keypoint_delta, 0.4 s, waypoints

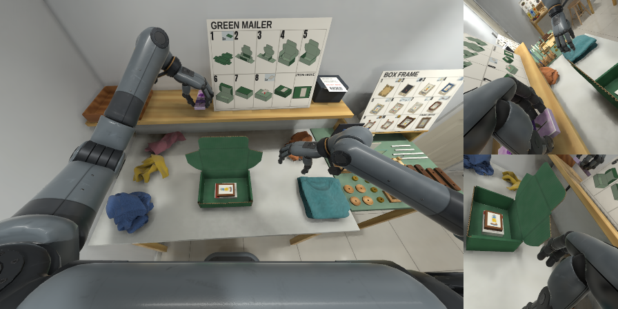R 239 510 331, 0 100 0, -80 0 60, 75, tips 17 1 124, 28 92 125, 6 92 125, -17 92 121. L -127 365 525, 3 100 7, -100 4 -5, 36, tips 15 -22 123, 26 -74 124, 6 -75 125, -15 -72 120. Base. Head 0 53. Camera 714, 0 80 60, 100 0 0

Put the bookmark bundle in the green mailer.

R500500500504500497497500502t500500500i500500500m500500500r500500500 L531479420512499494479500510t506465488i498522494m500511497r500502500 B500500500
